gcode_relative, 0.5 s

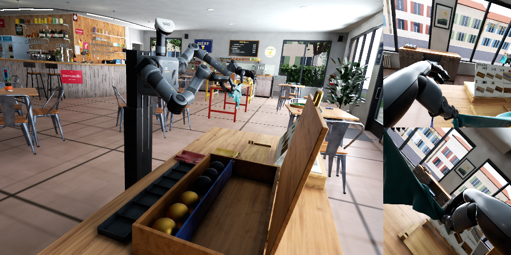R 516 65 328, 50 0 -87, 84 25 48, 0, tips 19 47 120, 25 60 126, 6 54 124, -13 51 121. L 564 408 391, 27 -73 -63, -96 -20 -18, 69, tips 13 -4 124, 28 -90 124, 6 -90 124, -16 -90 121. Base. Camera 848 -1445 495, -34 90 -26, 93 37 6

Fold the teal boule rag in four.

T2 G91 G1 X5.0 Y-12.0 Z-14.0 A-11.8 B6.5 C2.0 S68.3
T2 M100 (thumb) 4.8 0.9 -0.9
